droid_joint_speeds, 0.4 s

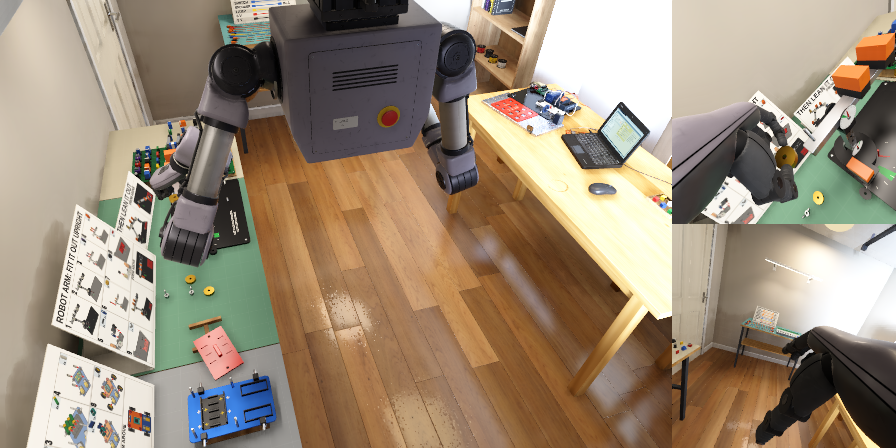R joints -8 14 136 10 -64 29, 473 -277 1246, 43 27 -86, 90 -22 38, 96, tips 15 -12 123, 26 105 124, 5 106 125, -16 106 122, -40 102 103. L joints -35 27 132 -15 -92 86, 247 436 1103, 0 0 -100, -33 -94 0, 16, tips 15 -24 109, 22 -65 110, 5 -45 62, -12 -43 56, -28 -40 51. Torso joints 795. Base. Camera -835 262 1947, 70 -19 -69, -27 -96 0

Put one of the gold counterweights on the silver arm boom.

[0.00, 0.00, 0.00, 0.00, 0.00, 0.00, 0.00, 0.000, 0.000, 0.000, 0.000, 0.000, 0.000, 0.000, 0.000, 0.000, 0.000, 0.000, 0.000, 0.000, 0.000, 0.000, 0.44, -0.09, -0.16, 0.02, -0.27, -0.14, 1.00, 0.000, 0.000, 0.000, 0.000, 0.000, 0.000, 0.000, 0.000, 0.000, 0.000, 0.000, 0.000, 0.000, 0.000, 0.000, 0.000, 0.000, 0.000, 0.000]
